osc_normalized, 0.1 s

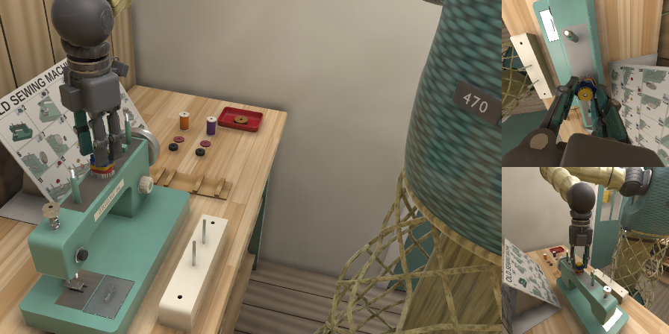R 541 -428 246, 0 0 -100, 37 -93 0, 35. Base. Camera 634 264 694, -41 -70 -58, -89 45 9

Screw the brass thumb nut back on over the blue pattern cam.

[0.006, -0.005, -0.003, 0.000, 0.000, 0.000, 0.38, 0.000, 0.000, 0.000]
